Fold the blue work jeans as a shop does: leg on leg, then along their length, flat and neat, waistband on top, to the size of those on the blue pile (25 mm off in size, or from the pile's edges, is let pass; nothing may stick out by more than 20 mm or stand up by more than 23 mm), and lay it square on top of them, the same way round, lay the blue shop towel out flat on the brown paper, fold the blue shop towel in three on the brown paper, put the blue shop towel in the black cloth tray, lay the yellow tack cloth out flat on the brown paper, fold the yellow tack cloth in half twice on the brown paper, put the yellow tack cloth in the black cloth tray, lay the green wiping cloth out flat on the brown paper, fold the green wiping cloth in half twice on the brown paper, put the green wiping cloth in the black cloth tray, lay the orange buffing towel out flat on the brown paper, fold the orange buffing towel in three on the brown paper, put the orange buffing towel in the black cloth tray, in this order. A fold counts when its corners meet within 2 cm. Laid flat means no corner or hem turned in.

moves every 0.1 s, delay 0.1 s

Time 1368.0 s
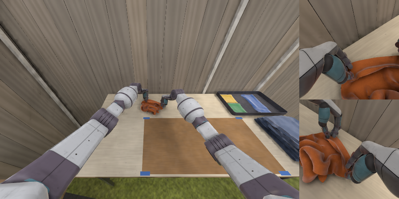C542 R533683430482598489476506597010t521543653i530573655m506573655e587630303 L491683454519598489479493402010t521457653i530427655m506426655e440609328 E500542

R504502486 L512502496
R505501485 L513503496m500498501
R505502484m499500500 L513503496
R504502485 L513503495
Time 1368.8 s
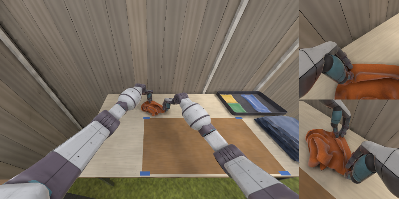C542 R537683417482598489476506597010t521543653i530573655m505573655e596635292 L501683451519598490479494402010t521457653i530427655m506426654e442610327 E500542

R505501487 L511502496m500499501
R503502491 L508501497
hold
L501502500
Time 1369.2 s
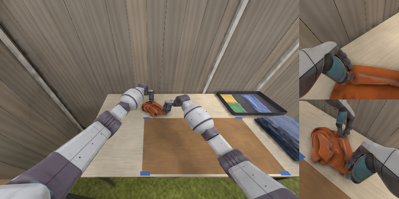C542 R538683411482598489476506597010t521543653i530573655m506573654e599637287 L505683450518598490479493402010t521457653i530427655m506426654e443611326 E500542

R501501501 Lm500499501
hold
Rm500501500
Lm500499501 B500497500
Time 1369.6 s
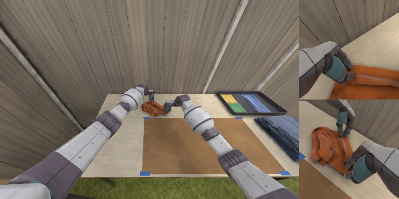C542 R538683411482598489476507597010t521543653i530573655m506573654e599637287 L505683450519598489479493402010t521457653i530427655m506427654e444611326 E500542

B500492500
B500487500
B500481500
B500476500
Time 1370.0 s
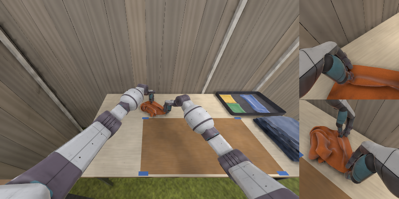C542 R538683411482598489476507597010t521543653i530573655m506573654e599637287 L505683450519598489479493402009t521457653i530427655m506427654e443611326 E500542

Lm500498502 B500473500
Rm499501501 B501470500
B501467500
B500465500
